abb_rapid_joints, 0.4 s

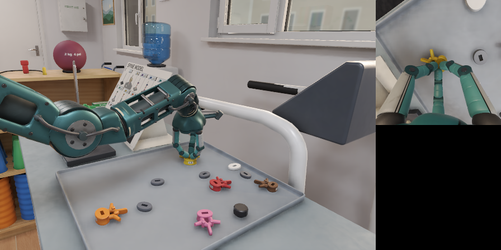R joints -9 49 58 26 -61 147, 707 151 900, 16 12 -98, -77 -60 -20, 5, tips 0 -10 153, 10 6 153, -9 5 153. Torso joints 635. Base. Camera 272 -439 1231, 55 77 -31, 82 -57 4
MoveAbsJ [-8.6,48.9,57.6,25.7,-61.2,147.4], vmax, fine, tool0;
g_MoveTo 5.0;
Set_thumb [0.0,-10.2,152.6];
Set_index [10.0,5.8,152.7];
Set_middle [-9.3,5.3,152.6];
Set_torso [635.0];
Set_base [0.0,0.0,0.0];

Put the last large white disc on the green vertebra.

MoveAbsJ [-10.1,46.8,63.0,21.8,-68.1,151.1], vmax, fine, tool0;
g_MoveTo 6.7;
Set_thumb [0.0,-9.9,151.8];
Set_index [12.8,7.5,154.1];
Set_middle [-9.5,4.9,153.0];
